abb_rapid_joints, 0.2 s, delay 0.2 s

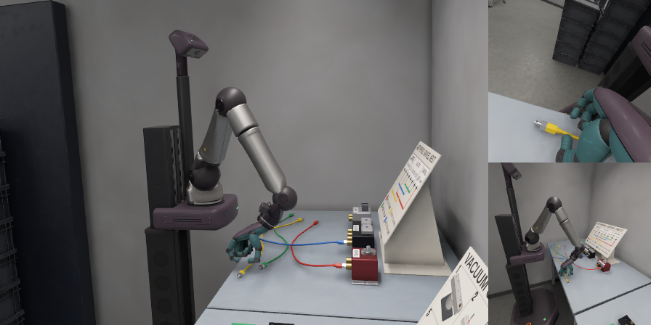R joints 46 42 13 108 140 -69 9, 270 -295 26, -5 -30 -95, -99 17 0, 15, tips 17 26 106, 17 68 108, 6 43 74, -10 41 66, -21 39 60. Torso joints 689. Base. Camera 602 -1560 510, -24 96 -13, 97 23 -5
MoveAbsJ [46.1,41.9,13.2,107.9,140.3,-69.0,9.4], vmax, fine, tool0;
g_MoveTo 15.2;
Set_thumb [17.3,25.5,106.1];
Set_index [17.3,68.3,107.6];
Set_middle [6.5,43.1,74.1];
Set_ring [-9.7,40.6,66.3];
Set_little [-21.0,38.8,59.7];
Set_torso [689.3];
Set_base [0.0,0.0,0.0];

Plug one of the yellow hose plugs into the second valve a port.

MoveAbsJ [46.7,45.8,11.5,107.0,134.9,-64.8,7.6], vmax, fine, tool0;
g_MoveTo 15.7;
Set_thumb [17.4,25.6,106.0];
Set_index [17.0,69.1,107.4];
Set_middle [6.5,43.1,74.2];
Set_ring [-9.7,40.6,65.8];
Set_little [-21.2,39.2,59.3];
Set_base [0.1,0.0,0.0];
